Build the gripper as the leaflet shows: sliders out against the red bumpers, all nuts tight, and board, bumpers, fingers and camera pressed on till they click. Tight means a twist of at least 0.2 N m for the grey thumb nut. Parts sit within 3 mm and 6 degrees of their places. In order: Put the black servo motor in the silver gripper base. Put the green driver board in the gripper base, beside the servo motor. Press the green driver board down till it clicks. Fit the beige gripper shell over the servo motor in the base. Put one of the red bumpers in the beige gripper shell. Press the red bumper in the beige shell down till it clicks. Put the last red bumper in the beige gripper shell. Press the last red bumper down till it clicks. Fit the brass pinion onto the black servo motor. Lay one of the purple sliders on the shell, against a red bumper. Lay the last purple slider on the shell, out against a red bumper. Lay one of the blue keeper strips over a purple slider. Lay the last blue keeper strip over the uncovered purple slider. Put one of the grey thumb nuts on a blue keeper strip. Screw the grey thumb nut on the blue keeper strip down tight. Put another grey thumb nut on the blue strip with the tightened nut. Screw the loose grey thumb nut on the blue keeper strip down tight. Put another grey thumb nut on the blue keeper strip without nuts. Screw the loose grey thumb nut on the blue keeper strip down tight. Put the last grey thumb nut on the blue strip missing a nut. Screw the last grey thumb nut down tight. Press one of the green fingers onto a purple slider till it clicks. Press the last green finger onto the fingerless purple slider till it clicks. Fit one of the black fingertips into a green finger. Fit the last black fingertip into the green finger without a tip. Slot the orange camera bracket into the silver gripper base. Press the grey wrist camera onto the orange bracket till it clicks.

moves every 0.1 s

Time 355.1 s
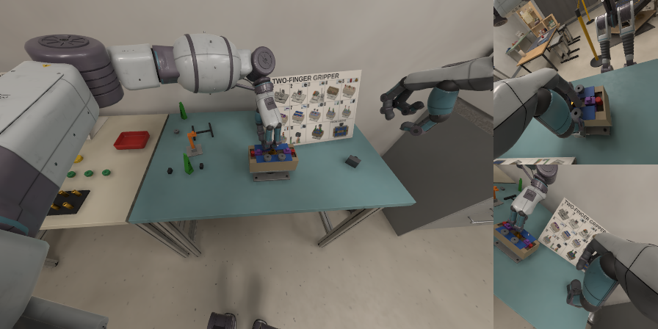C551 R595565337500600500473500596014t524534633i526582635m509554593e670531221 L517607367500600498443501582026t522466653i535420654m508420654e411535340 E511551

L499498500500444498500t500499500e442488478
L499500500501448498500t500499500i499499500
L500499499501455498500m501499500e464476482
L500500498501462498500
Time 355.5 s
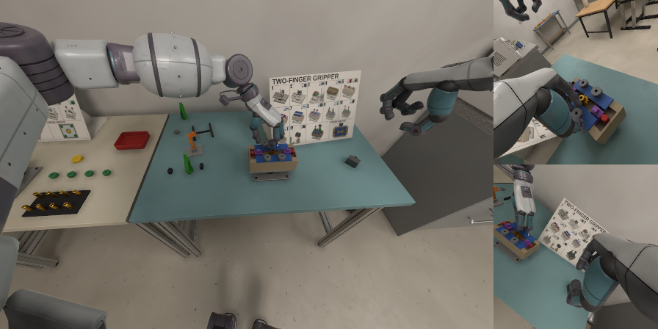C551 R595565338500600500473500596014t524534633i526582635m509554593e670531221 L517607367501600499403501524026t522465653i534419654m509419654e393529332 E511551

L500499499501467498500e484468488
L500500500501469499500
L500499500501471499500
L499500499501473499500
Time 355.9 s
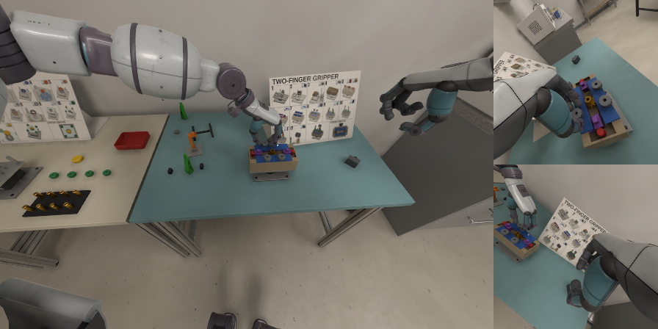C551 R595565338500600500473500596014t524534633i526582635m509554593e670531221 L517607367502600499402501480027t522465653i534419654m509418654e390516329 E511551

L499499499501475500500e501481496
L500500499501476500500e497501499
Re500500500 L501500499501475500500e493520501
Re500500499 L501500500501470500500e492535503
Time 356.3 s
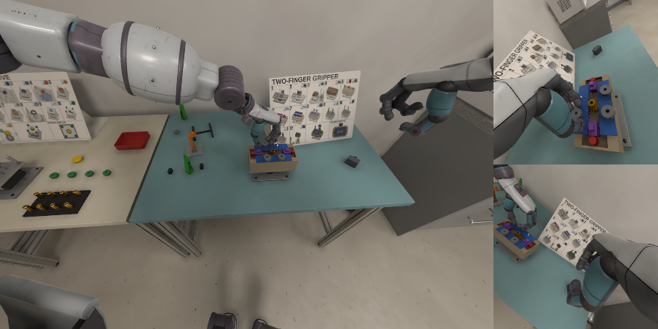C551 R595565338500600501473499596014t524534633i526582635m509554593e669531221 L517607367502600500415501448027t522465653i534419654m509418654e389514328 E511551

L500501500501465500500e498541506
L500498501502461500500
L501500500501456500500
L502500500501451501500e538505519
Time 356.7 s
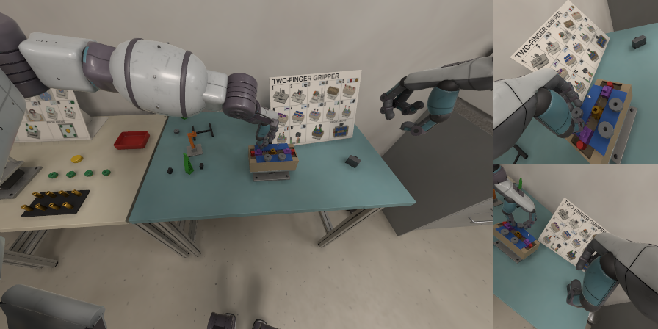C551 R595564337500600500473500596014t524534633i526582635m509554593e670531221 L517607366502600500453501412027t522465653i534419654m509418654e391525331 E511551

L502502500501447502500
L502501501502444502500e562503524
L501502500501456502500
L501500500501477502500
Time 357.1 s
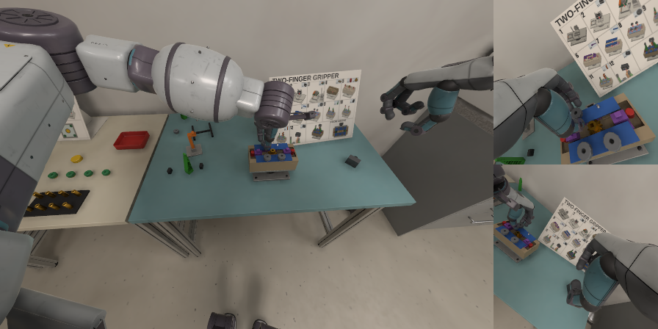C551 R595565337500600500473500596014t524534633i526582635m509554593e669531221 L517607366501600500521500402027t522465653i534419654m509418654e409527339 E511551

L500498500501493502500
hold
hold
L500500500500501501500t499499500i500501500m500502500
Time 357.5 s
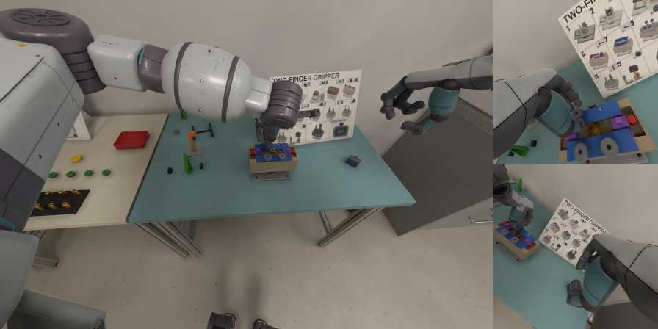C551 R595564337500600500473500596014t524534633i526582635m509554593e670531221 L517607366500600501527501404027t522465653i534419654m509418654e413527340 E511551

L501501500t499496500i500504500m500505500
L500501500500501500500
L500500500500505500500i500504500m500505500
L499500500499523500500t500502500i500504500m499500500e476495492
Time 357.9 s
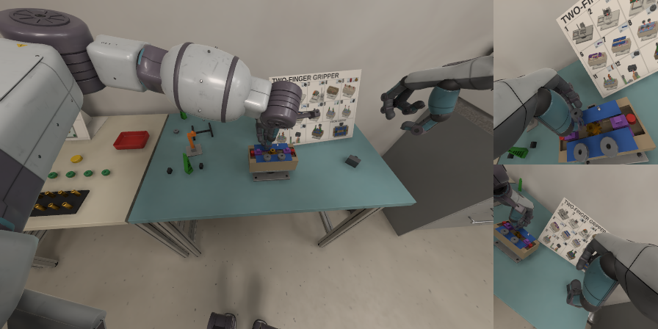C551 R595564337500600500473500596014t524534633i526582635m509554593e669531221 L517607366500600501524501403021t521463653i534422654m509422655e412527339 E511551

L499500500499542500500t501497499i500501500m500502499e456493484
L498500499500552499500t502486496i499505498m499507497
L498500499500553499500t502476493i498509497m500511496e450497478
L498500500499548498500t502474492i498511496m499513495
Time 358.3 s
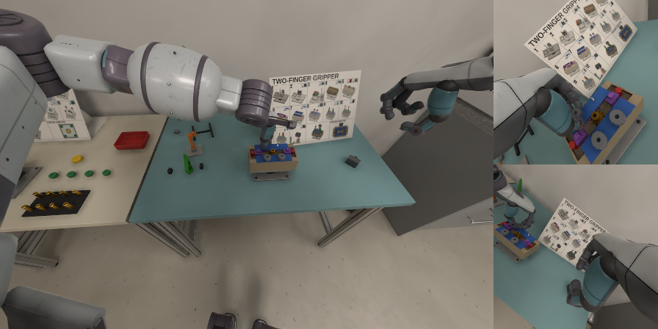C551 R595565337500600500473500596014t524534633i526582635m509554593e670531221 L517608366499600501462501408017t523461652i534423654m509423654e395526333 E511551

L499500501499542498500t501477492e472487484
L499500501499538498500
L499500501499535499500t500478493e492485493
L499500501498531499500t500479493m500512495
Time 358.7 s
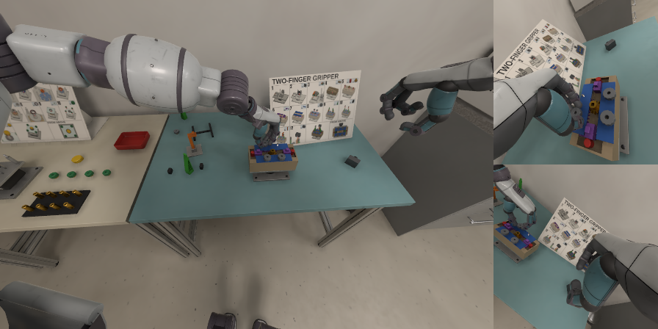C551 R595565338500600500473500596014t524534633i526582635m509554593e670531221 L517607367501600501419501441016t523460652i533424654m508423654e387520328 E511551

L500500501499529499500
L500500501499528499500t499480493i499510497m500511495
L500500501499528499500i499509497e500523503
L501500501499529500500e499541504
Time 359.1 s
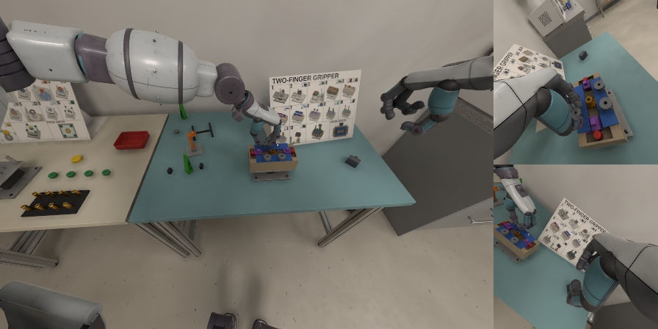C551 R595565337500600500473500596014t524534633i526582635m509554593e669531221 L517607367501600501403501477016t522460652i534424654m508423654e387522328 E511551

L501500501499532499500t499481494e504548506
L500500501499533499500
L501500501499537500500
L501500501499543501500
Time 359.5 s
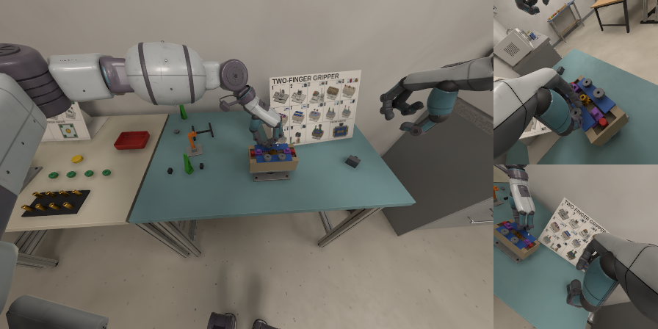C551 R595565337500600500473500596014t524534633i526582635m509554593e670531221 L517607367502600500403502523016t522460652i534425654m508423654e390538331 E511551

L501500501498548500500e542518519
L502500501498554500500
L502500501499558501500e560506521
L502500500499560501500
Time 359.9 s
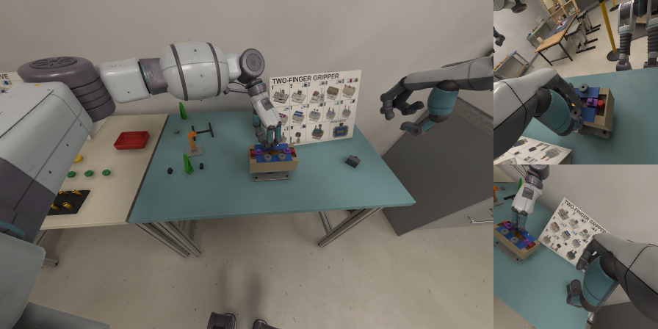C551 R595565337501600500473500596014t524534633i526582635m509554593e670531221 L517608367503600498442503582016t521460652i534425654m508423654e408544339 E511551

L502500500500560502500e564496516
L502501500500560502500e561491513
L502500499500554502500e554477510
L502500499499534502500
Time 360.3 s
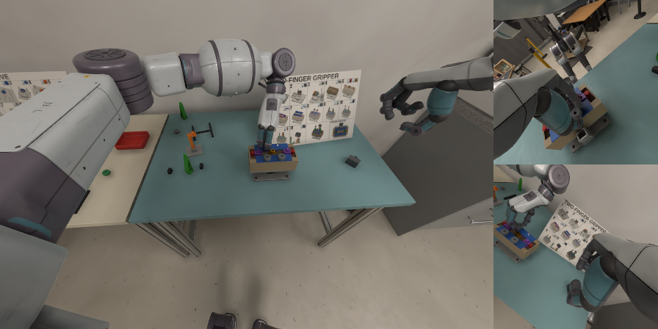C551 R595565337500600500473500596014t524534633i526582635m509554593e669531221 L517608367502600498519502598016t521461653i534425653m508424654e430541344 E511551

L501500499500514502500e516487502
hold
hold
L501500499i498507498m500510496
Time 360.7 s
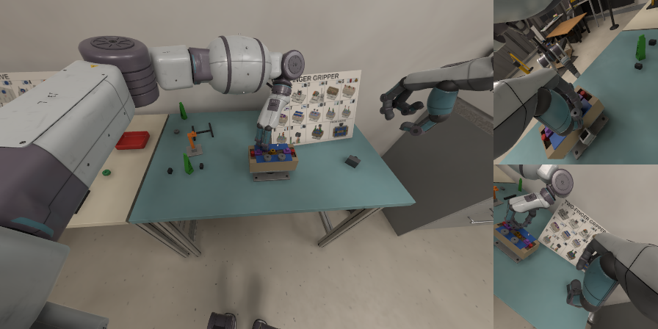C551 R595565337500600500473500596014t524534633i526582635m509554593e670531221 L517608367500600498531502595016t521461653i534425654m508424654e434537344 E511551

Lt500491497i499503499m500505498
L501500499500499500500t500501500i500501500m500501500
Li500499500m500499500
L500500499500495500500
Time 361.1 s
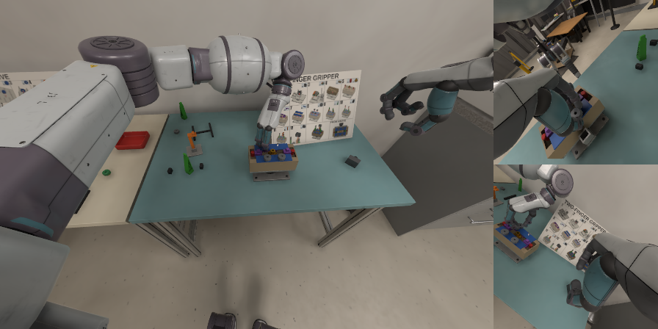C551 R595565337500600500473500596014t524534633i526582635m509554593e670531221 L517608367500600498530502595019t522463653i534424654m509423654e434537345 E511551

L500500499500477500500t500500499i500499500m500499500
L500500500500457500500t500501500i500499500m500498500e465505495
L498499500500444500500t500502500i500498500e451502492
L497497500500441499500t500501500i500498499
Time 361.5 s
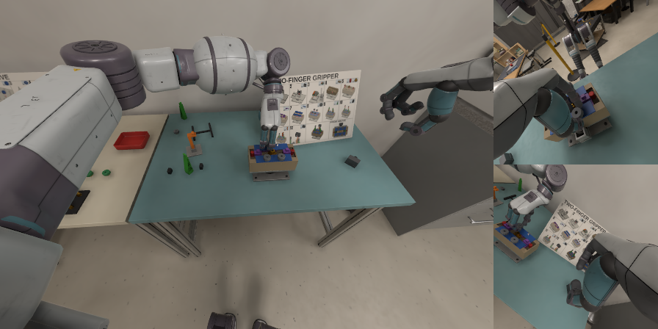C551 R595565337500600500473500596014t524534633i526582635m509554593e669531221 L517608367499600498481502598023t521464653i535422654m509421654e422539343 E511551

L497498499500440499500e436499483
L498498499500441498500i500499500m500499500e437493480
L499498500501444498500i499498501m500498500
L499499499501448498500e451484479
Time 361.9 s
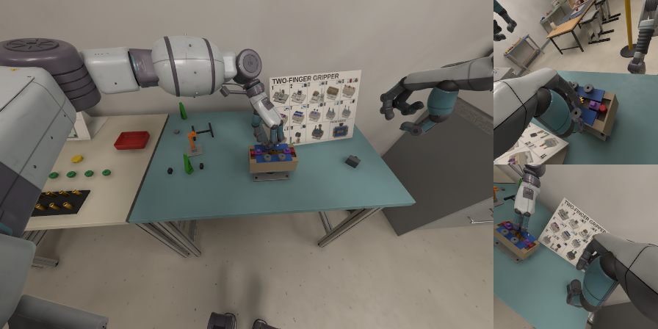C551 R595565337500600500473500596014t524534633i526582635m509554593e670531221 L517607367499600499416500554025t521465652i534420654m509420654e400536336 E511551

L500498499501454497500t500501501
L500498499501462497500e473475485
L499501499501467498500
L500500500501468499500i500499500
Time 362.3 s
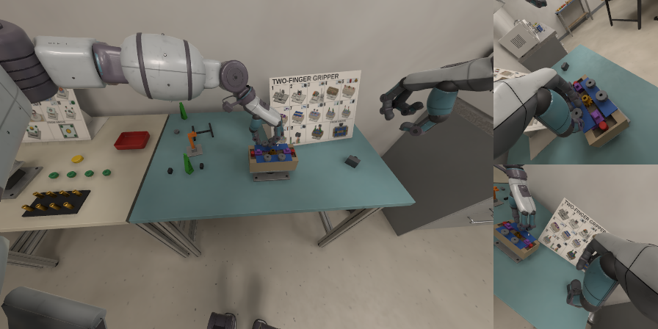C551 R595565338500600500473500596014t524534633i526582635m509554593e670531221 L517607368501600500400501500027t521466653i534419654m509418654e389526330 E511551

L500500499500470499500e495469493
L500499498501472499500e499475495
L500500498501473500500e497493497
L500500499501473500500e495512499
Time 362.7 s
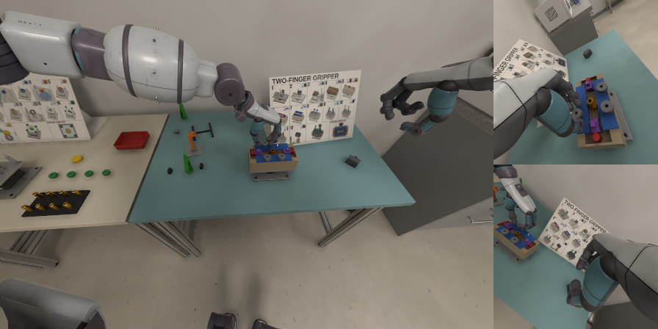C551 R595565337500600500473500596014t524534633i526582635m509554593e669531221 L517606367501600500408501461027t521466653i534418654m509418654e387517328 E511551

L500500500501471500500e495527501
L500499501501467500500
L500502500501464500500
L501499500502460500500
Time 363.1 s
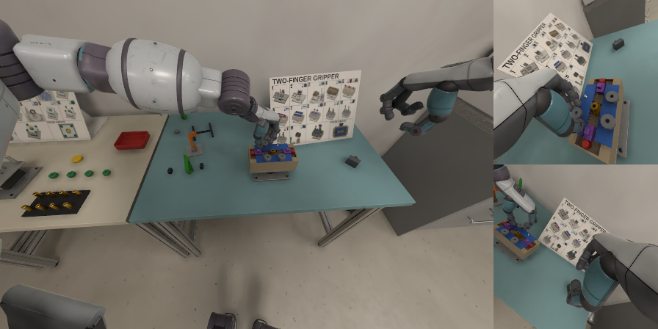C551 R595565338500600500473500596014t524534633i526582635m509554593e670531221 L517607367502600499434501425027t521466653i534418654m509418654e388526329 E511551

L501500499502455501500e530508516
L502501500502450501500e543504521
L502502500501445502500
L502501500501446502500e560505523
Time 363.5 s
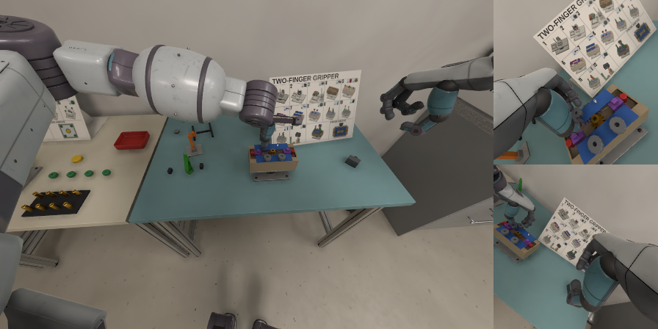C551 R595565337500600500473500596014t524534633i526582635m509554593e670531221 L517607366502600500495500400027t521466653i534418654m509418654e402529336 E511551

L501500500501464502500
L500500500501485503500
hold
hold
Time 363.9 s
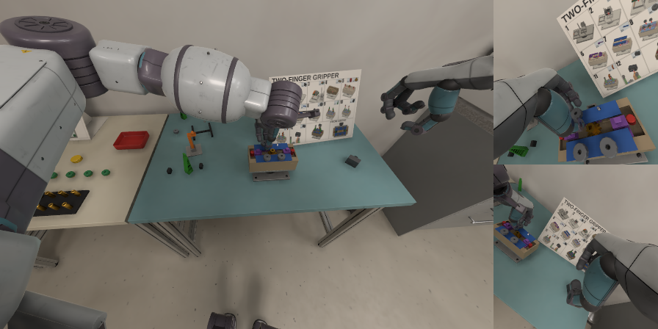C551 R595564337500600500473500596014t524534633i526582635m509554593e669531221 L517607366500600501527501404027t521466653i534418654m509418654e412530340 E511551

hold
Lt500496500i500502500m500503500
L501501500500501500500t500494500i500504500m500505500
Lt500494500
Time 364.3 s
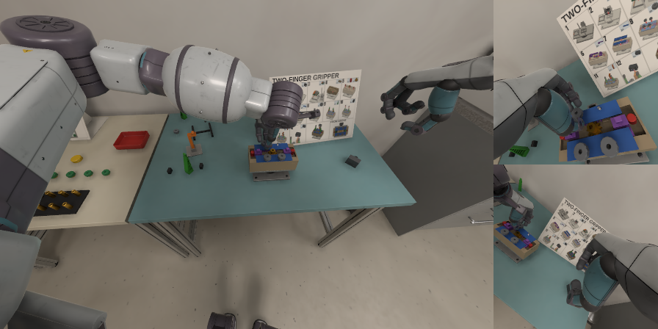C551 R595564337500600500473500596014t524534633i526582635m509554593e669531221 L517607366499600501527501404023t521463654i534420654m509421654e412529340 E511551

L500500500500505500500t500499500i500504500m500505500
L499500501500523500500t500498499i500499500m501500500e477496492
L499501501500543500500t501489497i499504499m500504498
L498500500499552499500t502479494i499507498m500507497e445495478
